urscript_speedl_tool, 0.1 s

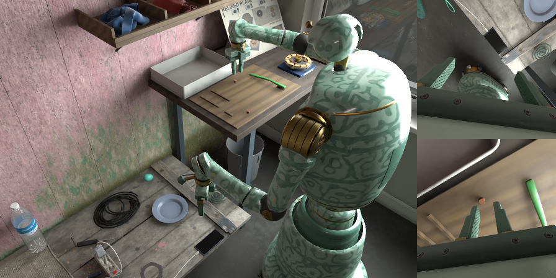R 134 857 1477, 2 100 0, 86 -1 50, 27. L -23 1116 896, 0 100 0, 16 0 99, 110. Base. Camera 1746, 0 66 75, 100 0 0

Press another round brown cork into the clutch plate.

speedl(in_tool([0.006, -0.024, 0.066, 0.02, -0.04, 0.05]), a=5) # right
rq_move(193) # right
speedl(in_tool([0.000, 0.000, 0.000, 0.00, 0.00, 0.00]), a=5) # left
rq_move(0) # left
set_base([0.000, 0.000, 0.00])
